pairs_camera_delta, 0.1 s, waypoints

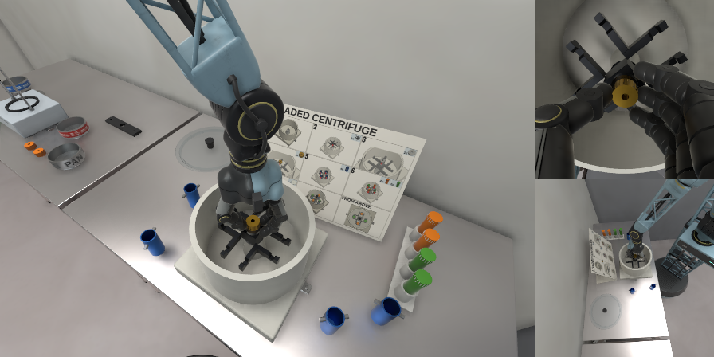R -33 90 537, -1 68 74, 97 -18 18, 25, tips 0 -25 177, 30 18 178, 0 23 179, -30 17 178. Camera 640, 1 -68 -74

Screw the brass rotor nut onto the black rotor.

position x=+0 y=+1 z=+1 rotation rx=-0.3 ry=+18.9 rz=+20.6 grip=-15 thumb thumb_x=+0 thumb_y=+7 thumb_z=-3 index index_x=+0 index_y=-1 index_z=-1 middle middle_x=+0 middle_y=-7 middle_z=-2 ring ring_x=+0 ring_y=-1 ring_z=-1
